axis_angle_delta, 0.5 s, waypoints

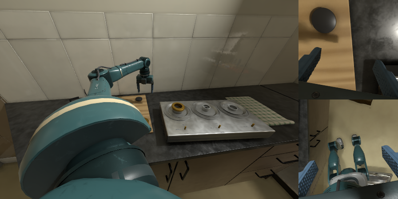R 402 -107 479, 0 0 -100, 0 -100 0, 110. L 372 658 125, 2 1 -100, 77 -64 1, 90. Base. Head 60 34. Camera 73 77 494, 41 72 -56, 87 -50 0

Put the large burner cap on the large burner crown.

right position: 0.0 0.0 0.0
left position: -2.5 7.2 -6.6; rotation: -0.15 0.25 0.96 3.6
base: 0.0 0.0 0.0
